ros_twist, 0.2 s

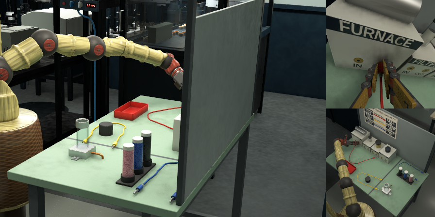R 879 364 68, 65 -49 -57, -35 -87 35, 13. Camera 682 -1843 720, 0 95 -30, 100 1 4

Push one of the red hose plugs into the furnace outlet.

twist: {linear: {x: -0.020, y: 0.011, z: -0.001}, angular: {x: -0.01, y: 0.00, z: 0.00}}
gripper: {position: 0.000}
